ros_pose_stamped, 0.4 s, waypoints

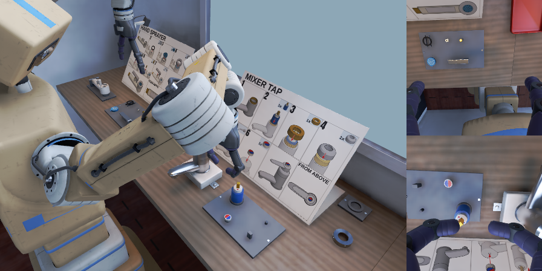R 366 -342 145, 0 -1 -100, 0 100 -1, 32, tips 0 -25 130, 0 24 130. L 382 147 270, 0 0 -100, 0 -100 0, 126, tips 0 75 146, 0 -74 147. Base. Camera -17 -727 677, 50 61 -62, 77 -64 0
right_pose: {position: {x: 0.3663, y: -0.3421, z: 0.1446}, orientation: {x: 0.000, y: -1.000, z: 0.003, w: 0.000}}
right_gripper: {position: 0.0324}
right_thumb: {thumb_x: 0.0000, thumb_y: -0.0251, thumb_z: 0.1297}
right_index: {index_x: 0.0000, index_y: 0.0239, index_z: 0.1301}
left_pose: {position: {x: 0.3818, y: 0.1475, z: 0.2703}, orientation: {x: -1.000, y: 0.000, z: 0.002, w: 0.001}}
left_gripper: {position: 0.1261}
left_thumb: {thumb_x: 0.0000, thumb_y: 0.0746, thumb_z: 0.1460}
left_index: {index_x: 0.0000, index_y: -0.0741, index_z: 0.1465}
base: {forward: 0.0000, left: 0.0000, turn_left: 0.000}

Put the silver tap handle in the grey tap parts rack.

right_pose: {position: {x: 0.3909, y: -0.2704, z: 0.1897}, orientation: {x: 0.000, y: -1.000, z: 0.000, w: 0.000}}
right_gripper: {position: 0.0323}
right_thumb: {thumb_x: 0.0000, thumb_y: -0.0258, thumb_z: 0.1297}
right_index: {index_x: 0.0000, index_y: 0.0237, index_z: 0.1302}
left_pose: {position: {x: 0.3817, y: 0.1473, z: 0.2708}, orientation: {x: -1.000, y: 0.000, z: 0.001, w: 0.000}}
base: {forward: 0.0002, left: 0.0002, turn_left: 0.000}
